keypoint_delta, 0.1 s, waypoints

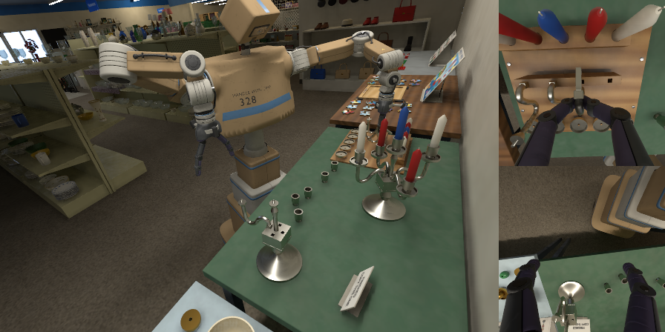R -164 402 699, 0 100 0, 70 0 72, 126, tips 0 -74 146, 0 74 147. L 557 529 1052, 0 100 -1, -56 0 -83, 0, tips 0 3 143, 0 -3 145. Base. Camera 637, -6 53 85, 99 12 0

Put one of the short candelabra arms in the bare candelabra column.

R500500501499499499501501497i500500500 L500491500499500500499500500t500475483i500540466 B500500500
